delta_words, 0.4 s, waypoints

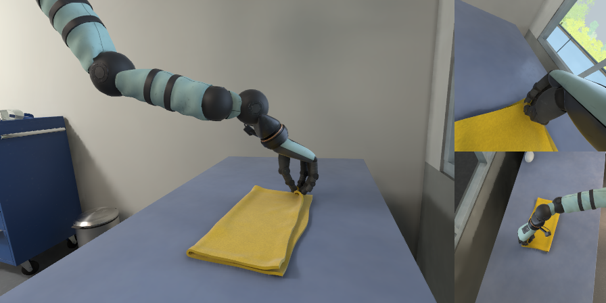R 157 223 603, 0 100 0, 97 0 26, 0, tips 16 42 122, 21 58 125, 5 57 124, -11 53 122, -30 54 110. Base. Camera 993, -1 19 98, 100 7 0

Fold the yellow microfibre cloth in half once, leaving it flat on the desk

R right 9 up 3 away 2 tipaway 0 open 17t499486502i501507500m500507500r499511500l497511500
